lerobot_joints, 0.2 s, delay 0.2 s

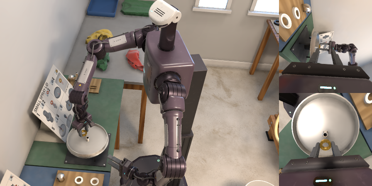R joints 78 5 -111 69 -65 -4 -157, 478 -2 126, 0 -1 -100, 74 68 -1, 38. L joints 17 61 -104 86 71 31 -27, 348 227 160, 74 -67 0, 0 0 100, 41. Torso joints 934. Base. Camera 418 1087 1476, -16 -70 -69, -98 18 5
{"right_j1.pos": 77.7, "right_j2.pos": 5.2, "right_j3.pos": -111.3, "right_j4.pos": 69.5, "right_j5.pos": -65.2, "right_j6.pos": -4.1, "right_j7.pos": -156.8, "right_grip.pos": 35, "left_j1.pos": 16.8, "left_j2.pos": 61.3, "left_j3.pos": -104.3, "left_j4.pos": 85.7, "left_j5.pos": 70.9, "left_j6.pos": 30.7, "left_j7.pos": -27.2, "left_grip.pos": 37, "t1.pos": 933.7, "forward.pos": 0.0, "left.pos": 0.0, "turn_left.pos": 0.0}

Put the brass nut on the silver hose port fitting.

{"right_j1.pos": 77.4, "right_j2.pos": 9.1, "right_j3.pos": -110.7, "right_j4.pos": 77.6, "right_j5.pos": -65.4, "right_j6.pos": -7.7, "right_j7.pos": -151.5, "right_grip.pos": 0, "left_j1.pos": 16.7, "left_j2.pos": 61.3, "left_j3.pos": -104.3, "left_j4.pos": 85.6, "left_j5.pos": 71.1, "left_j6.pos": 30.7, "left_j7.pos": -27.1, "left_grip.pos": 37, "t1.pos": 933.7, "forward.pos": 24.2, "left.pos": -6.8, "turn_left.pos": 1.8}
